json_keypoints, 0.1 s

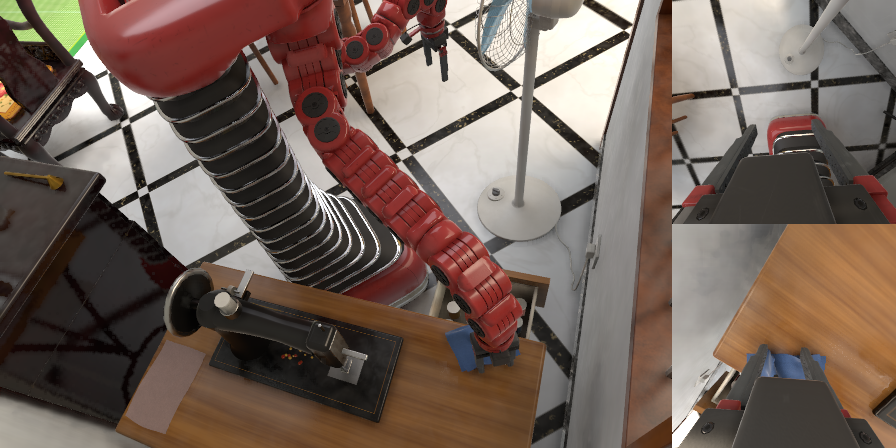R 141 -762 761, -2 -7 -100, -96 27 0, 48. L 500 61 774, 0 0 -100, 0 -100 0, 80. Camera -41 -1014 1811, 3 58 -81, 88 -40 -26
{"right": {"points": [144.0, -753.6, 880.8, 174.0, -770.9, 761.0, 108.6, -752.9, 761.3]}, "left": {"points": [499.9, 61.3, 893.5, 499.7, 11.5, 773.4, 499.7, 111.5, 773.6]}}

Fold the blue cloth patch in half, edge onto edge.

{"right": {"points": [143.8, -752.9, 874.3, 173.8, -770.1, 754.5, 108.5, -751.9, 754.7]}, "left": {"points": [499.8, 61.4, 893.4, 499.7, 11.5, 773.4, 499.8, 111.5, 773.5]}}
